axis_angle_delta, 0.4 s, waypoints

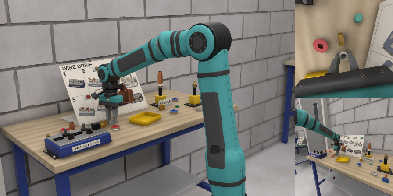R 642 205 19, 0 0 -100, 87 50 0, 25. Camera -772 704 517, 87 -42 -26, -44 -90 -3

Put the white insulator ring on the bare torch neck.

position: 0.6 -4.5 7.2; rotation: 0.49 -0.87 0.00 0.1; gripper: 1.7
